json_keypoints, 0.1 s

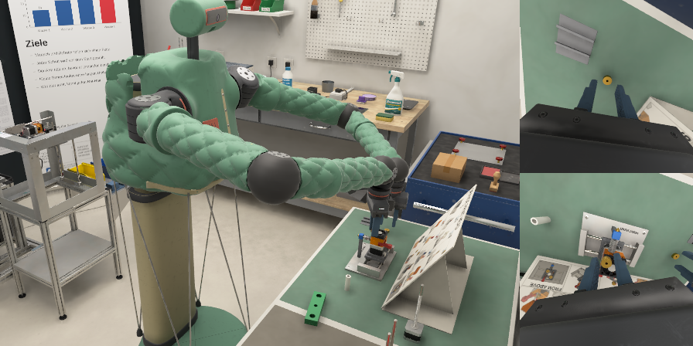R 712 63 132, 0 0 -100, -47 88 0, 27. L 702 285 47, 0 0 -100, 99 16 0, 34. Base. Camera 1040 -1224 900, -46 79 -41, 86 51 1
{"right": {"points": [712.6, 63.3, 252.1, 723.2, 42.8, 132.1, 701.3, 84.2, 132.2]}, "left": {"points": [702.5, 285.3, 166.8, 728.4, 289.1, 46.7, 675.6, 280.5, 47.0]}, "base": [0.0, 0.0, 0.000]}

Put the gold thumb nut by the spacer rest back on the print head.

{"right": {"points": [712.7, 63.8, 252.7, 729.3, 51.7, 132.6, 695.1, 75.7, 132.7]}, "left": {"points": [702.5, 285.2, 166.9, 728.4, 289.1, 46.8, 675.6, 280.5, 47.0]}}
